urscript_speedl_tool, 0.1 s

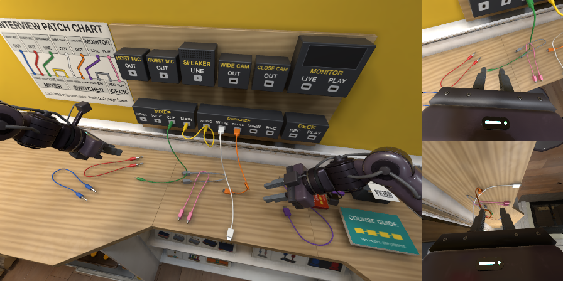R 176 504 290, -66 72 19, -23 4 -97, 34. L -313 430 400, 30 82 48, 85 0 -53, 28. Base. Head -2 44. Camera 657, 0 70 72, 100 0 0

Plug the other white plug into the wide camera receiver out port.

speedl(in_tool([-0.003, 0.089, 0.029, -0.48, 0.22, -0.48]), a=5) # right
rq_move(170) # right
speedl(in_tool([0.000, 0.000, 0.000, 0.00, 0.00, 0.00]), a=5) # left
rq_move(190) # left
set_base([0.000, 0.000, 0.00])
set_head([0.00, 0.00])
